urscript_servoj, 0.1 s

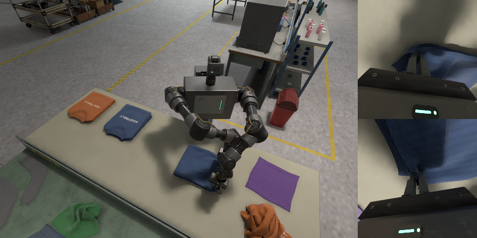R joints 96 -20 -112 85 -69 14 41, 391 100 840, -9 -7 -99, -44 -89 10, 9. L joints 99 -4 -128 69 -49 27 -37, 580 10 840, -6 -12 -99, -44 -89 14, 7. Torso joints 698. Base. Camera 1107 -249 2016, -70 3 -72, 2 100 2
servoj([1.6816, -0.3517, -1.9497, 1.4784, -1.2056, 0.2504, 0.7221]) # right
rq_move(235) # right
servoj([1.7343, -0.0776, -2.2367, 1.1963, -0.8599, 0.4753, -0.6477]) # left
rq_move(238) # left
set_torso([0.698])
set_base([0.000, 0.000, 0.0000])

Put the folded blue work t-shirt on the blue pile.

servoj([1.7048, -0.3150, -1.9146, 1.5545, -1.2051, 0.2189, 0.7604]) # right
rq_move(240) # right
servoj([1.7514, -0.0572, -2.2152, 1.2126, -0.8595, 0.4981, -0.6486]) # left
rq_move(237) # left
